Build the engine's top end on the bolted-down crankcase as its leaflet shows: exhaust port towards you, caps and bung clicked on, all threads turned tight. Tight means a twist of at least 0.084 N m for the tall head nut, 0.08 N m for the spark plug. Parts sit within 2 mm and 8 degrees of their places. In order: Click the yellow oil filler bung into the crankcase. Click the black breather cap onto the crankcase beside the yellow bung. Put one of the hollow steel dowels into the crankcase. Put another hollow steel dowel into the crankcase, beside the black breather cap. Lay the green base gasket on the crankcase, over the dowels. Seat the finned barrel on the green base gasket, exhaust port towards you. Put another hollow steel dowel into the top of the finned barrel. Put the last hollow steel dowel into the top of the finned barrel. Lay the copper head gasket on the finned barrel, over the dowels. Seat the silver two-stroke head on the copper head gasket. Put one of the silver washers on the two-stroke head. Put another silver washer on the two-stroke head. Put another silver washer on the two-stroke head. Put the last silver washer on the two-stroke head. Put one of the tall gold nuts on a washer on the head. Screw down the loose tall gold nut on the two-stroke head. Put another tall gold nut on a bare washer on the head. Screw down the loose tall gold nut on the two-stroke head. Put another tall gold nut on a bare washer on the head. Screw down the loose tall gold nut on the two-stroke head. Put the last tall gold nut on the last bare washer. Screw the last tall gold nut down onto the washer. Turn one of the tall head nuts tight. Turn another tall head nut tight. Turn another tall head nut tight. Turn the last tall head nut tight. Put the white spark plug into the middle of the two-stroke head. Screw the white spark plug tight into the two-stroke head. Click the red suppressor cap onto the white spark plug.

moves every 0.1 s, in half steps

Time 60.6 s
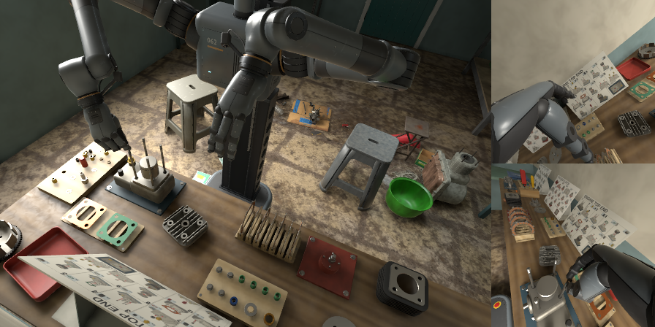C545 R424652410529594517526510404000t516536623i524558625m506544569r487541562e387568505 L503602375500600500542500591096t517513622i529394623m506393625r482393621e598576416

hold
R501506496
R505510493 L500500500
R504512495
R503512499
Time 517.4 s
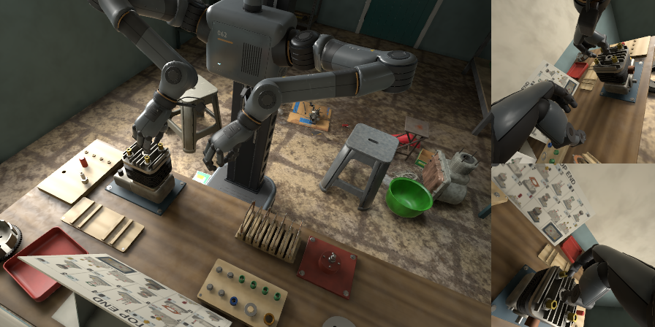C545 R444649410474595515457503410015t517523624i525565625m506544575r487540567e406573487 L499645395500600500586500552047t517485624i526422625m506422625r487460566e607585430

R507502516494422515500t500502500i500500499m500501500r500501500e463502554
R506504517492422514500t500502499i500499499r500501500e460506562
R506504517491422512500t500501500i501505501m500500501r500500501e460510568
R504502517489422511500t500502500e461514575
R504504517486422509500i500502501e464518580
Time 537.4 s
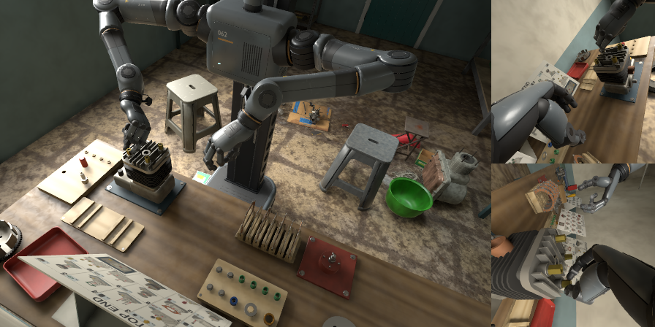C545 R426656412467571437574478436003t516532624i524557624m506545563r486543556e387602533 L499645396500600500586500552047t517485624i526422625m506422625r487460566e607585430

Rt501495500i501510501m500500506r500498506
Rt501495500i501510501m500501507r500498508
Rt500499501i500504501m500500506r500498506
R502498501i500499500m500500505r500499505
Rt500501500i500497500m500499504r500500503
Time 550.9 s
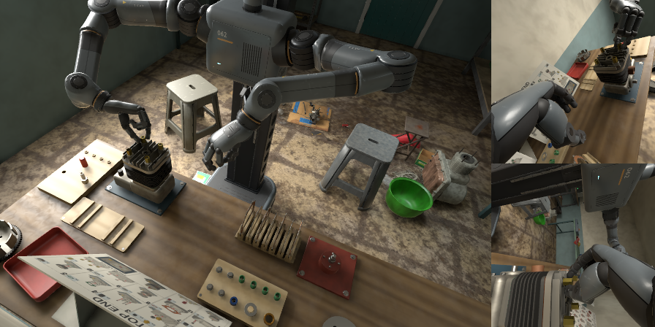C545 R432657427543571444589479541004t516532624i525560625m506544575r487540567e387600523 L498645395500600500586500552047t517485624i526422625m506422625r487460566e607585429

Rt500501500i499495500
R502500501500502500500t502513496i499487495m500500499r500500499
R503500503500520500500t504527489i498475487m500500497r500500497
R503500503500540500500t505537481i497466478
R503498503500550500500t506536482i497468480m500500497r500500497
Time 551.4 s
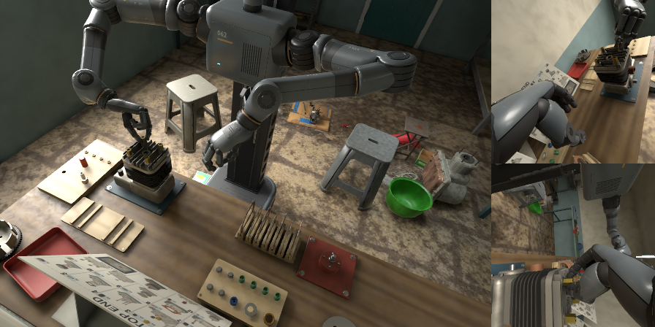C545 R432657427531571437595478523000t513536622i524556624m506544572r487540564e387599528 L498645395500600500586500552047t517485624i526422625m506422625r487460566e607585429

R502496505500550500500t508536482i497467480m500500497r500500497
R501496507498550499500m500500497r500500497
R503494508498550499500t511533483m500500497r500500497
R503494508499552502500
R502494505499550502500t513534483i498470482m500500497r500501497
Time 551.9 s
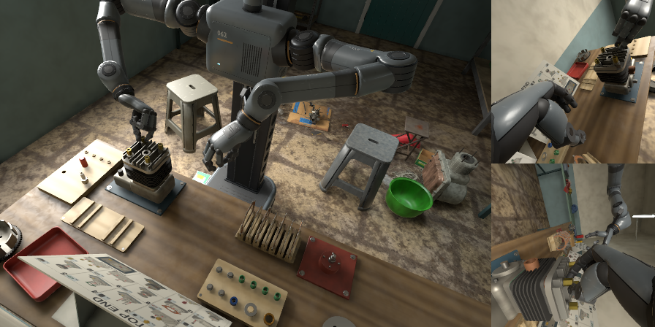C545 R433657426503571430596478482000t510536622i524554623m506544568r487540560e388596541 L498645395500600500586500552047t517485624i526422625m506422625r487460566e607585430

R501494507499546502500
R501494509499542502500t514535482m500500497r500501498
R501494507499542502500
R500494506499546504500t515536481m500501498r500501499e507576525
R498494506499542502500
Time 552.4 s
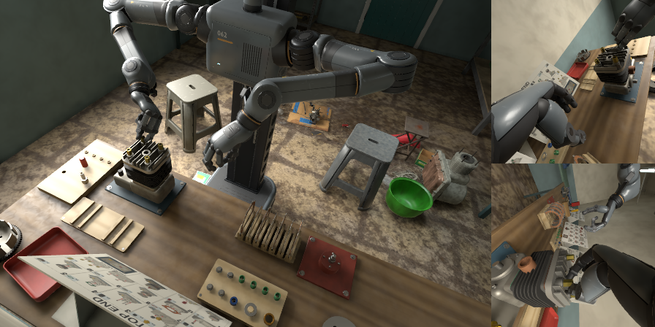C545 R433657426475571435581478445000t510536622i524554623m506544565r487542557e390607549 L498645395500600500586500552047t517485624i526422625m506422625r487460566e607585430

R496494505499524502500
hold
Rt516535482r500501499
hold
Rt510520492i499482491
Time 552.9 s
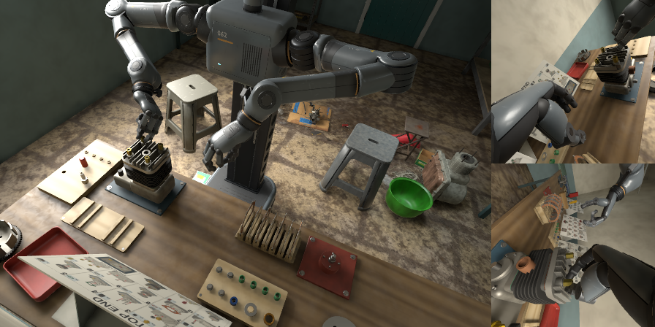C545 R433657427469572438575478437000t511536622i524555623m506545564r486543556e390612549 L499645395500600500586500552047t517485624i526422625m506422625r487460566e607585430

Rt501502499i500498499r500499501
Rt500499500i500501500
Rt500498500i500501500
Rt500498500i500500499
R496498499t500497500i500500499
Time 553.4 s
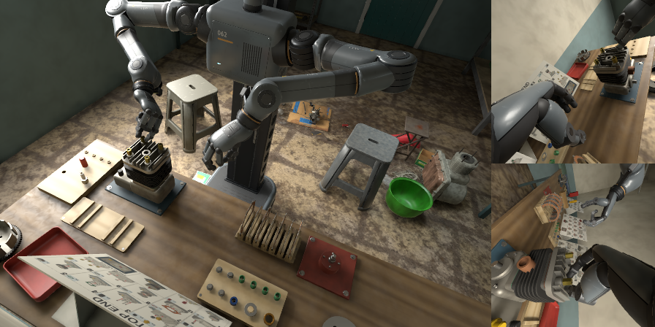C545 R433657427468571438575479437002t510534622i525560624m506545564r487542557e390612550 L498645396500600500586500551047t517485624i526422625m506422625r487460566e607585429

Rt502493501i500504500m500499504r500499503 L501500498
Rt504494501i500506500m500500506r500499505
Rt505496501i501507501m500500506r500499505
R500500500t504499501i500503501m500500506r500499506
Ri500499500m500499505
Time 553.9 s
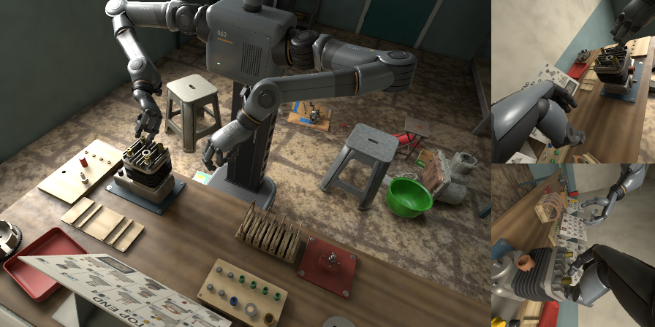C545 R432657427467571438575479437011t515528624i525567625m506544572r487540564e390612550 L498645395500600500586500551047t517485624i526422625m506422625r487460566e607585430

Rt502500500i500498500r500500503
R502492501m500500502r500500502
R502478501
R500472500500490500500
R499478502500472500500
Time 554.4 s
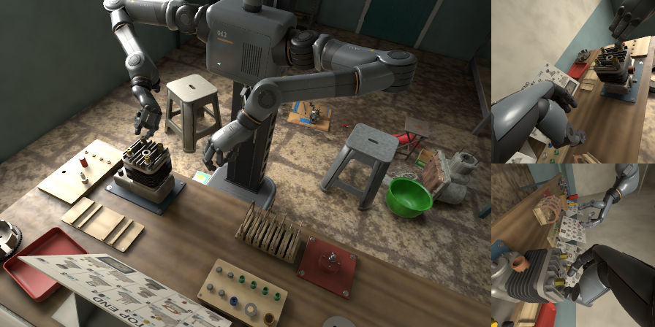C545 R433652427471571436578479441010t517528623i525565625m506544574r487540567e390607550 L499645395500600500586500552047t517485624i526422625m506422625r487460566e607585430

R497486503500466500500
R495494502500472500500 L499500502
R497500501500476500500
R500500500500478500500
R498498499500480500500
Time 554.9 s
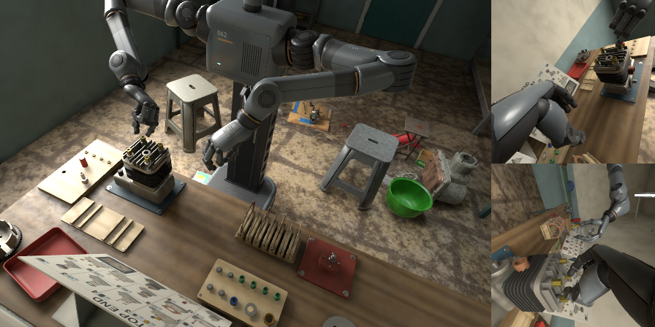C545 R432651427487570430590479463010t517528623i525565625m506544574r487540567e390592547 L498645396500600500586500552047t517485624i526422625m506422625r487460566e607585430

R496496499500478500500e501462477
R496498499500464500500
R495504502502448501500 L498500499
R493506501502440501500
R492506499503438499500
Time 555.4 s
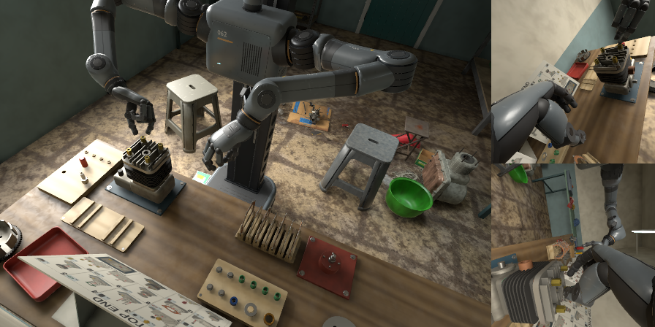C545 R432651427517570431598479503010t517528623i525565625m506544574r487540567e389587538 L498645395500600500586500552047t517485624i526422625m506422625r487460566e607585429

R495504496503442499500
R497504497502450501500
R499510497500460500500
R501520498500468500500
R501524498502482501500
